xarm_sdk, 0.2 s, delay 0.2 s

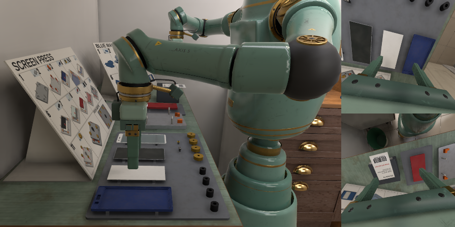R 340 -300 183, 0 0 -100, 0 100 0, 110. L 468 382 81, 0 0 -100, 0 100 0, 81. Base. Camera 429 877 334, -6 -95 -31, -100 5 5
right.set_servo_cartesian([339.9, -299.8, 182.9, 180.0, 0.0, -180.0])
right.set_gripper_position(850)
left.set_servo_cartesian([468.4, 381.9, 81.3, -179.7, 0.0, -179.8])
left.set_gripper_position(624)
base.move(0.0, 0.0, 0.0)

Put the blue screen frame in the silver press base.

right.set_servo_cartesian([340.0, -300.0, 182.9, 180.0, -0.1, -180.0])
left.set_servo_cartesian([464.8, 448.4, 63.3, -179.8, 0.0, -179.6])
left.set_gripper_position(655)
base.move(-0.2, 0.2, 0.0)
